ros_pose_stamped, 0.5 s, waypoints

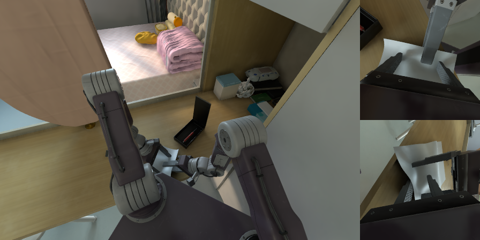R 240 208 35, -13 78 -61, -10 60 79, 40. L 247 233 19, 9 -53 -84, -99 -17 0, 97. Camera 9 35 763, 56 27 -78, 43 -90 0
right_pose: {position: {x: 0.2404, y: 0.2084, z: 0.0346}, orientation: {x: 0.074, y: -0.895, z: -0.439, w: 0.038}}
right_gripper: {position: 0.0401}
left_pose: {position: {x: 0.2466, y: 0.2327, z: 0.0187}, orientation: {x: 0.734, y: -0.618, z: 0.216, w: 0.182}}
left_gripper: {position: 0.0971}

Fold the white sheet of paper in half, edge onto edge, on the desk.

right_pose: {position: {x: 0.2407, y: 0.2084, z: 0.0348}, orientation: {x: 0.074, y: -0.895, z: -0.439, w: 0.038}}
right_gripper: {position: 0.0399}
left_pose: {position: {x: 0.2374, y: 0.2942, z: 0.0420}, orientation: {x: 0.737, y: -0.620, z: 0.205, w: 0.172}}
left_gripper: {position: 0.1036}
